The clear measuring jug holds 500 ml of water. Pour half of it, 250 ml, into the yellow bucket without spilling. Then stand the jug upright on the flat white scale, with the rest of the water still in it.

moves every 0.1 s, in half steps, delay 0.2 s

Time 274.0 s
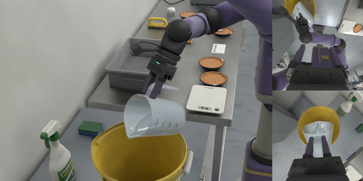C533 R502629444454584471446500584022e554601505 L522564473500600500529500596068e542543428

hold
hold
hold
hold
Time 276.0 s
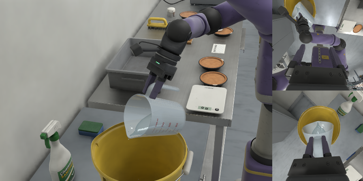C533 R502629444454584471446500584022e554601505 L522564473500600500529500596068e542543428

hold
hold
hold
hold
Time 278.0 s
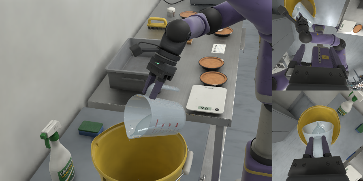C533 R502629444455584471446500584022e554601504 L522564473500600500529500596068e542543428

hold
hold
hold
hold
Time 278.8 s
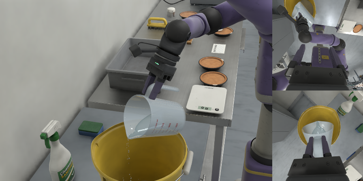C533 R502629444455584471446500584022e554601504 L522564473500600500529500596068e542543428

hold
hold
hold
hold
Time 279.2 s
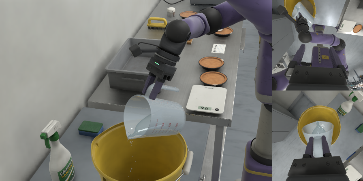C533 R502629444455584471446500584022e554601504 L522564473500600500529500596068e542543428

hold
hold
hold
hold
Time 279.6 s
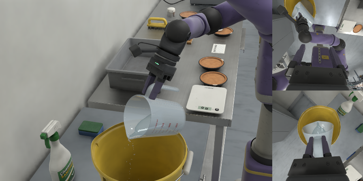C533 R502629444455584471446500584022e554601504 L522564473500600500529500596068e542543428

hold
hold
hold
hold
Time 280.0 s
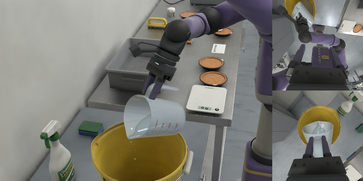C533 R502629444455584471446500584022e554601504 L522564473500600500529500596068e542543428

hold
hold
hold
hold
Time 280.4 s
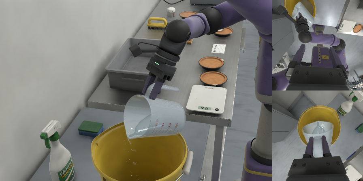C533 R502629444455584471446500584022e554601504 L522564473500600500529500596068e542543428

hold
hold
hold
hold
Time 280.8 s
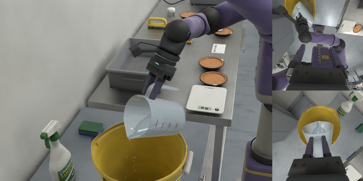C533 R502629444455584471446500584022e554601504 L522564473500600500529500596068e542543428

hold
hold
hold
hold
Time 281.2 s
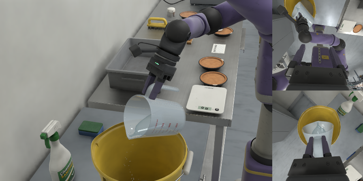C533 R502629444455584471446500584022e554601504 L522564473500600500529500596068e542543428

hold
hold
hold
hold
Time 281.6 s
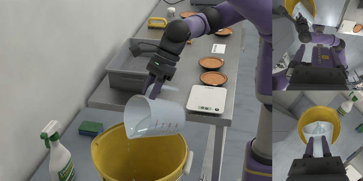C533 R502629444455584471446500584022e554601504 L522564473500600500529500596068e542543428

hold
hold
hold
hold
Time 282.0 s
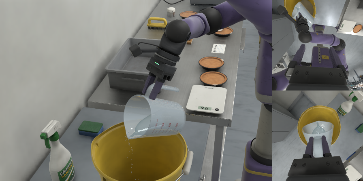C533 R502629444455584471446500584022e554601504 L522564473500600500529500596068e542543428

hold
hold
hold
hold
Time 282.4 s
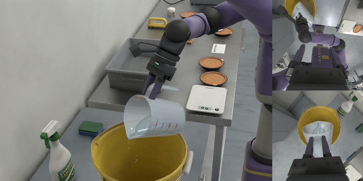C533 R502629444455584471446500584022e554601504 L522564473500600500529500596068e542543428

hold
hold
hold
hold
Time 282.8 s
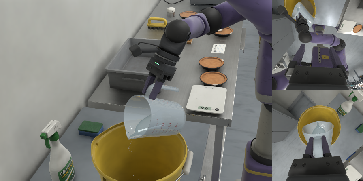C533 R502629444455584471446500584022e554601504 L522564473500600500529500596068e542543428

hold
hold
hold
hold
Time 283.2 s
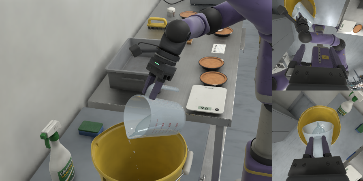C533 R502629444455584471446500584022e554601504 L522564473500600500529500596068e542543428

hold
hold
hold
hold
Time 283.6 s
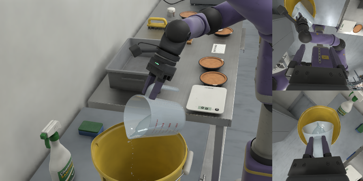C533 R502629444455584471446500584022e554601504 L522564473500600500529500596068e542543428

hold
hold
hold
hold
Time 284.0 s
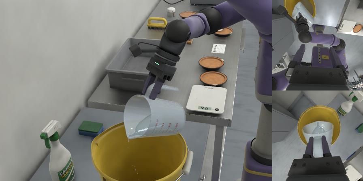C533 R502629444455584471446500584022e554601504 L522564473500600500529500596068e542543428

hold
hold
hold
hold
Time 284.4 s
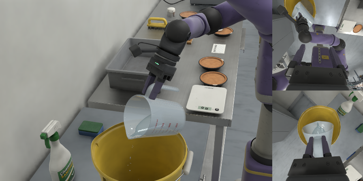C533 R502629444455584471446500584022e554601504 L522564473500600500529500596068e542543428

hold
hold
hold
hold
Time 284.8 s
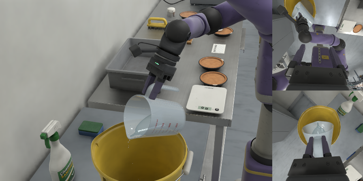C533 R502629444455584471446500584022e554601504 L522564473500600500529500596068e542543428

hold
hold
hold
hold
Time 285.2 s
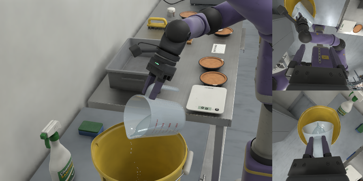C533 R502629444455584471446500584022e554601504 L522564473500600500529500596068e542543428

hold
hold
hold
hold
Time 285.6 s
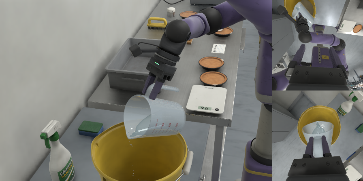C533 R502629444455584471446500584022e554601504 L522564473500600500529500596068e542543428

hold
hold
hold
hold
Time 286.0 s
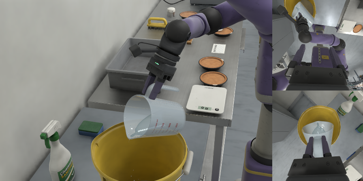C533 R502629444455584471446500584022e554601504 L522564473500600500529500596068e542543428

hold
hold
hold
hold
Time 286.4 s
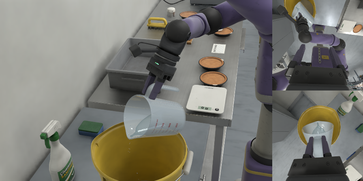C533 R502629444455584471446500584022e554601504 L522564473500600500529500596068e542543428

hold
hold
hold
hold
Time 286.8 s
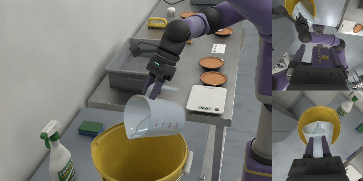C533 R502629444455584471446500584022e554601504 L522564473500600500529500596068e542543428

hold
hold
hold
hold
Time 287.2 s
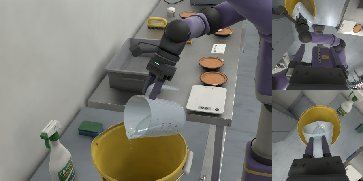C533 R502629444455584471446500584022e554601504 L522564473500600500529500596068e542543428

hold
hold
hold
hold
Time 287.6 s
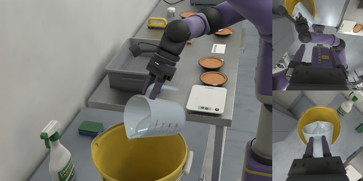C533 R502629444455584471446500584022e554601504 L522564473500600500529500596068e542543428

hold
hold
hold
hold
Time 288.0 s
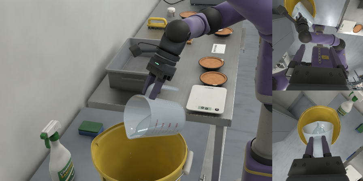C533 R502629444455584471446500584022e554601504 L522564473500600500529500596068e542543428

hold
hold
hold
hold
